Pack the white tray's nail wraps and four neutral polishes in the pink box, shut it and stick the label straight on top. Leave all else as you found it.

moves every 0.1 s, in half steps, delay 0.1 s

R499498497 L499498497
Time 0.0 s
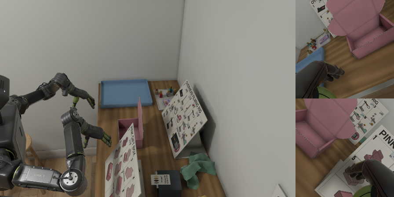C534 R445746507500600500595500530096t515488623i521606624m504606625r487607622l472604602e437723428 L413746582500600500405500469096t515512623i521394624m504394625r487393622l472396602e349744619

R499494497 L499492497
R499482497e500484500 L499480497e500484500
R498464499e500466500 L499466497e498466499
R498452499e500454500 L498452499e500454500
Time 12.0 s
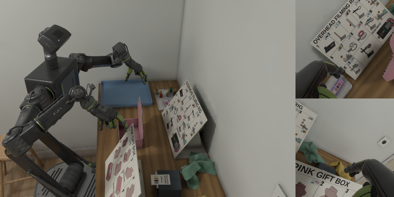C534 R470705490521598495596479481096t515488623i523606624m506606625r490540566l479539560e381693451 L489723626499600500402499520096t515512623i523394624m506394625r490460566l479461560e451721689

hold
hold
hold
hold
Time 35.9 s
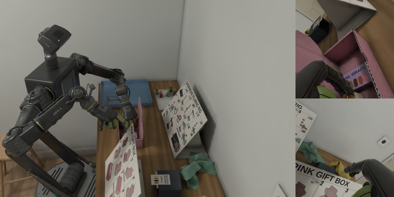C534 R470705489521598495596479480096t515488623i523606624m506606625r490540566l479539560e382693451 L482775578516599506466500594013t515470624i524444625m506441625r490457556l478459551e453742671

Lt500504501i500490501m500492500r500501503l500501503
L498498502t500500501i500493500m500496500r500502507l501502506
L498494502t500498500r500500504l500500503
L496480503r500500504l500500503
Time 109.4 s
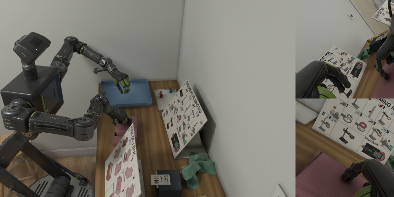C534 R469766573503599513600496505071t515505625i524589626m507593625r490540565l479539559e436707488 L470735613531589467438545564029t515475624i523431625m506431625r490460566l479461560e380693685

R498512498500500526500m498496500l500500501 L491494495492522501500
R496512498500500522500 L493498495488522497500
Rm499495500 L496502496483524493500
R494496499m499495501 L496504496477524488500
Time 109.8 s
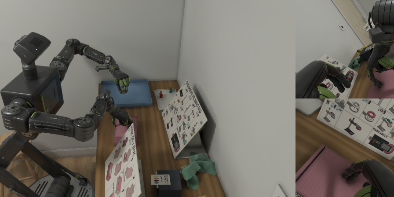C534 R469766573491599513600509505074t515503625i524590626m506593624r490540566l479539560e436707489 L469735611526585454451552570029t515475624i523431625m506431625r490460566l479461560e381696685

R496476498m499494501 L496506496470524485500
R487454491498498502500t500504500i500497500m500494501 L495506494468524483500
R470444475496494500500 L495504492468524481500
R448444461494490499500t500510500i500490500m501490500e497458462 L495506492468522481500
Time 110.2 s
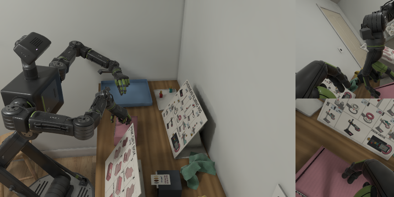C534 R466759570489599511599510507066t515506625i524588626m506586626r490540566l479539560e436703486 L468736610525569432471573562029t515475624i523431625m506431625r490460566l479461560e386700684

R431446450492488499500t500510500i500490500m500495500e492456457 L495506494468522481500
R421446447490486499500t500510500i500490500m500487500e488454455 L496504496475518486500
R419446447490486497500t500510500i500488500m500489500 L498502498
R417446449490486497500t500510500i500487500m500487500 L496498498498502498500
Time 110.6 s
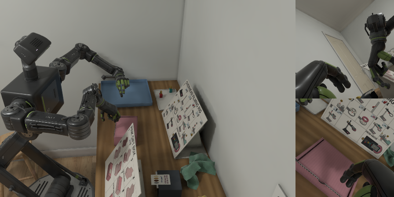C534 R450747559491600503598508516041t515518625i524575626m506572626r490540566l479539560e434693475 L468737609522553418486585551029t515475624i523431625m506431625r490460566l479461560e393704683

R417446451490484499500t500510499i500486499m500488499
R436462462492488501500t500511499i500493499m500494499
R470482481496494500500t500507500i500497500 L500500498
R493496495t500508498i499495499m500495498r500500499l500500499
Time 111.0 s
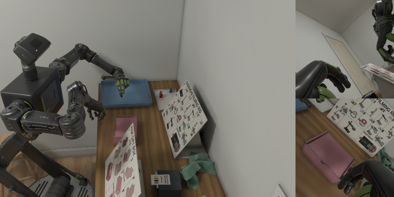C534 R437739551492600498597508524018t516530624i524563625m506562625r490540566l479539560e431687470 L468736609522553418486585551029t515475624i523431625m506431625r490460566l479461560e393703683

Rt499502500i500497500m500498500r500500501l501500500
Rt500507498i500496499m500497499r499500500l500500499
Rt502520493i499491497m499492497r500500498l500500498
Rt500504499i500498499m500498499r500500499l499500500 B503501495
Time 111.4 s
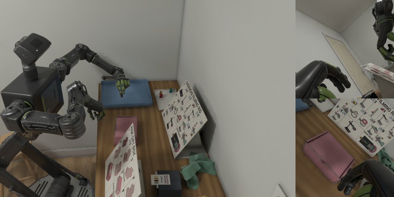C534 R437740551492600497597508524002t516540622i523557624m506557623r490540565l479539559e431687470 L468737609522553418486585551029t515475624i523431625m506431625r490460566l479461560e393703683

Rt501511496i499494498m500494498r500500498l500500499 B513502481
Rt499489504i501505502m501506503r500500502l500500501 B525504463
Rm500505503 B533506451
B535506449
